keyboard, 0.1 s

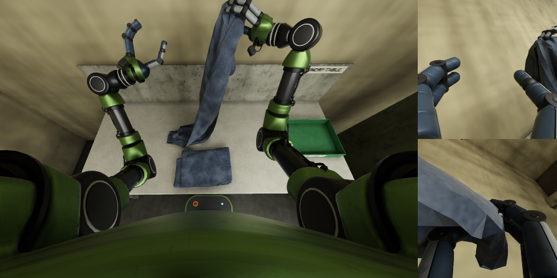R 64 204 543, -90 -34 27, 14 -81 -57, 0, tips 0 -6 141, 12 9 145, -12 10 145. L -194 259 511, 55 -59 59, 84 43 -34, 76, tips 0 47 146, 12 -45 147, -12 -47 147. Base. Head 0 63. Camera 984, 0 89 45, 100 0 0

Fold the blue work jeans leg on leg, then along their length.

R> s2 q1 L> a1 r3 w2 i4 q1 j1 z4
